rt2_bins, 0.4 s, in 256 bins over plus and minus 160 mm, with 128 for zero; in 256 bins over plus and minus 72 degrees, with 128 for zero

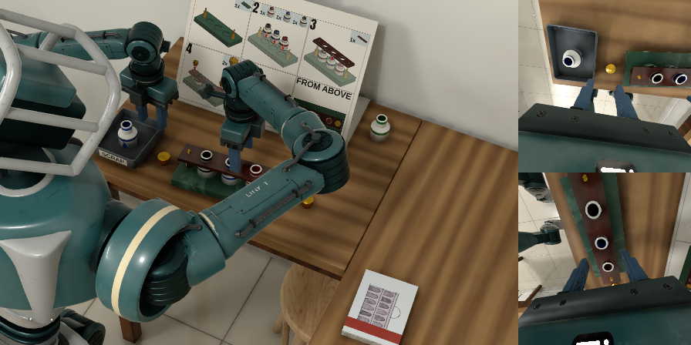R 495 -88 104, 0 0 -100, 98 20 0, 59. L 457 106 130, 0 0 -100, 0 -100 0, 38. Base. Camera -505 -719 1412, 56 33 -76, 53 -85 2

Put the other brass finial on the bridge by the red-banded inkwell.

0 138 75 130 128 128 129 136 129 125 120 128 128 128 168 128 128 128
